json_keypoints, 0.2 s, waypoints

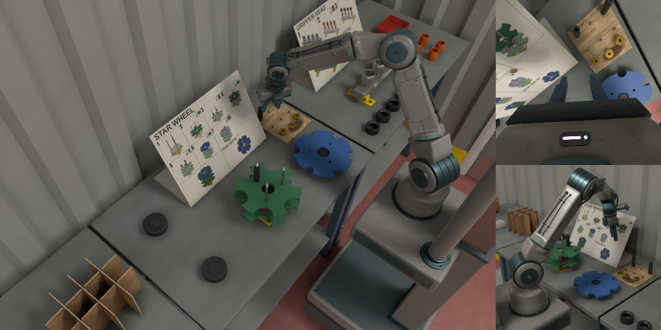R 632 60 197, 16 -10 -98, -55 -84 0, 42. Base. Camera -12 969 1308, 38 -47 -80, -76 -65 1
{"arm": {"points": [613.2, 72.5, 315.0, 649.2, 86.0, 197.2, 615.4, 34.0, 197.2]}, "base": [0.0, 0.0, 0.000]}

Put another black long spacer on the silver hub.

{"arm": {"points": [663.8, -19.3, 267.6, 709.9, -25.5, 152.8, 662.5, -65.5, 152.6]}, "base": [0.1, 0.0, 0.000]}
